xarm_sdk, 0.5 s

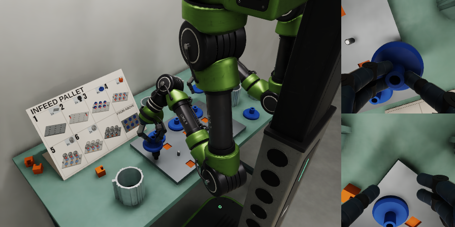R 412 -208 93, -2 0 -100, -76 -66 1, 48, tips 0 -33 145, 12 32 147, -12 32 147. L 313 216 129, 0 1 -100, 48 88 1, 13, tips 0 14 144, 12 -15 146, -12 -16 146. Base. Camera -265 731 864, 53 -57 -62, -73 -68 0
right.set_servo_cartesian([411.8, -207.7, 93.4, 179.3, 0.6, -49.1])
right.set_gripper_position(321)
right.move_thumb(0.0, -32.8, 145.4)
right.move_index(11.5, 32.3, 146.7)
right.move_middle(-11.5, 31.6, 146.6)
left.set_servo_cartesian([313.0, 215.9, 128.8, 179.4, -0.1, 151.3])
left.set_gripper_position(85)
left.move_thumb(0.0, 14.0, 143.7)
left.move_index(11.5, -15.3, 145.8)
left.move_middle(-11.5, -15.9, 145.8)
base.move(0.0, 0.0, 0.0)

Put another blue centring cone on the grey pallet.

right.set_servo_cartesian([499.1, -317.3, 73.9, 179.6, 0.1, -68.5])
right.set_gripper_position(320)
right.move_thumb(0.0, -32.1, 145.6)
right.move_index(11.5, 32.5, 146.6)
right.move_middle(-11.5, 31.4, 146.7)
left.set_servo_cartesian([249.0, 140.2, 98.9, 179.9, 0.1, 133.9])
left.set_gripper_position(0)
left.move_thumb(0.0, 2.5, 139.3)
left.move_index(11.5, -4.2, 141.9)
left.move_middle(-11.5, -5.6, 141.9)
